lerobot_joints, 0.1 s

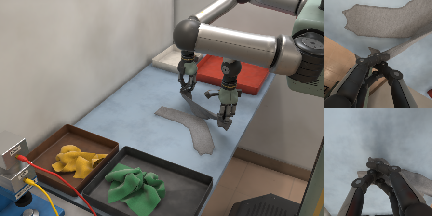R joints 98 9 -117 79 -66 12 -19, 572 -46 105, 0 0 -100, -100 0 0, 0, tips 0 4 142, 23 -15 138, 0 17 152, -23 -13 140. L joints 101 21 -118 133 -65 -9 -40, 330 91 104, 0 0 -100, 53 -85 0, 0, tips 0 -7 141, 23 16 138, 0 -19 151, -23 16 138. Torso joints 775. Base. Camera 18 1227 933, 39 -73 -56, -88 -47 0
{"right_j1.pos": 97.7, "right_j2.pos": 9.1, "right_j3.pos": -117.1, "right_j4.pos": 79.2, "right_j5.pos": -65.9, "right_j6.pos": 11.7, "right_j7.pos": -19.3, "right_grip.pos": 0, "right_thumb_x.pos": 0.0, "right_thumb_y.pos": 4.2, "right_thumb_z.pos": 141.7, "right_index_x.pos": 23.0, "right_index_y.pos": -15.3, "right_index_z.pos": 137.7, "right_middle_x.pos": 0.0, "right_middle_y.pos": 16.7, "right_middle_z.pos": 151.6, "right_ring_x.pos": -23.0, "right_ring_y.pos": -12.5, "right_ring_z.pos": 140.1, "left_j1.pos": 100.6, "left_j2.pos": 20.8, "left_j3.pos": -118.3, "left_j4.pos": 132.7, "left_j5.pos": -65.2, "left_j6.pos": -8.8, "left_j7.pos": -40.2, "left_grip.pos": 0, "left_thumb_x.pos": 0.0, "left_thumb_y.pos": -6.7, "left_thumb_z.pos": 141.1, "left_index_x.pos": 23.0, "left_index_y.pos": 16.3, "left_index_z.pos": 137.7, "left_middle_x.pos": 0.0, "left_middle_y.pos": -18.6, "left_middle_z.pos": 151.5, "left_ring_x.pos": -23.0, "left_ring_y.pos": 15.7, "left_ring_z.pos": 138.1, "t1.pos": 775.2, "forward.pos": 0.0, "left.pos": 0.0, "turn_left.pos": 0.0}

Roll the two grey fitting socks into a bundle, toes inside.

{"right_j1.pos": 96.3, "right_j2.pos": 7.8, "right_j3.pos": -117.6, "right_j4.pos": 77.1, "right_j5.pos": -65.3, "right_j6.pos": 11.6, "right_j7.pos": -19.8, "right_grip.pos": 0, "right_thumb_x.pos": 0.0, "right_thumb_y.pos": 25.0, "right_thumb_z.pos": 125.0, "right_index_x.pos": 23.0, "right_index_y.pos": -14.8, "right_index_z.pos": 138.4, "right_middle_x.pos": 0.0, "right_middle_y.pos": -19.0, "right_middle_z.pos": 135.2, "right_ring_x.pos": -23.0, "right_ring_y.pos": -15.9, "right_ring_z.pos": 137.6, "left_j1.pos": 99.4, "left_j2.pos": 21.6, "left_j3.pos": -119.5, "left_j4.pos": 132.0, "left_j5.pos": -64.6, "left_j6.pos": -10.2, "left_j7.pos": -41.9, "left_grip.pos": 0, "left_thumb_x.pos": 0.0, "left_thumb_y.pos": -25.6, "left_thumb_z.pos": 125.2, "left_index_x.pos": 23.0, "left_index_y.pos": 15.8, "left_index_z.pos": 138.0, "left_middle_x.pos": 0.0, "left_middle_y.pos": 16.4, "left_middle_z.pos": 135.5, "left_ring_x.pos": -23.0, "left_ring_y.pos": 15.8, "left_ring_z.pos": 138.1, "t1.pos": 775.1, "forward.pos": 0.1, "left.pos": 0.1, "turn_left.pos": 0.0}
